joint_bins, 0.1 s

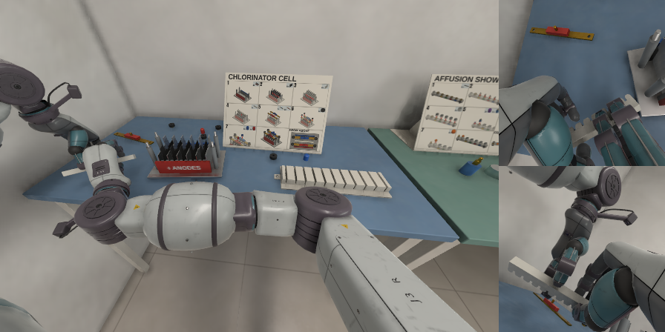R joints 103 -17 -96 101 -25 -70 85, 480 567 92, 58 62 -53, 34 41 85, 9, tips 21 42 153, 30 71 154, 5 72 155. L joints -7 69 64 117 80 -106 56, 445 612 75, -29 -39 -87, -60 -63 49, 25, tips 24 -27 134, 25 -90 135, 9 -54 90. Torso joints 278. Camera 257 31 415, 71 28 -65, 37 -93 0

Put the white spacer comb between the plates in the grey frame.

128 128 128 128 128 128 128 0 128 128 128 128 128 128 128 128 128 128 128 128 128 128 128 128 53 128 128 128 128 128 128 128 127 129 128
